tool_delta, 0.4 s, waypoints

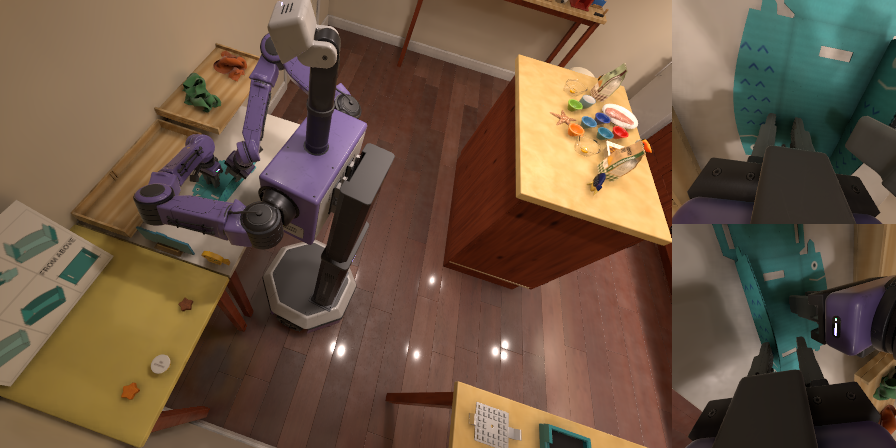R -281 1000 762, -42 89 19, -81 -46 37, 36. L -367 1050 753, -1 100 0, 91 0 -42, 24. Base. Camera 1865, 11 86 49, 99 -13 0

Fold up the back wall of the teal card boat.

R494474520528499500500 L506453485491500498512 B500500499
